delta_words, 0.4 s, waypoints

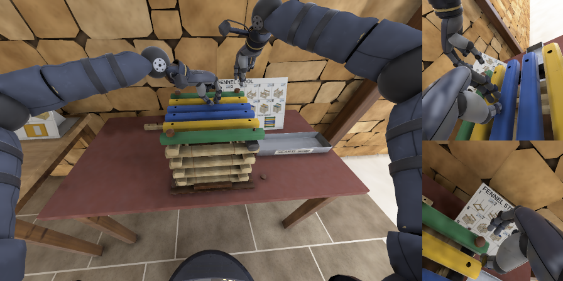R 114 223 564, 0 100 -1, -8 1 100, 43, tips 15 18 124, 24 76 125, 6 76 125, -10 40 66, -21 39 60. L 8 262 468, 30 94 17, -81 35 -47, 5, tips 16 -37 124, 24 -58 125, 6 -57 126, -9 -40 66, -22 -39 60. Base. Head -1 45. Camera 568, 0 71 71, 100 0 0

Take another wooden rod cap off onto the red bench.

R left 3 down 1 away 11 tipaway 1 open 1t500500500i500500500r500500500l500500500 L down 9 tipaway 0 open 13t499513502i500500500m500500500l501500500 B500500500
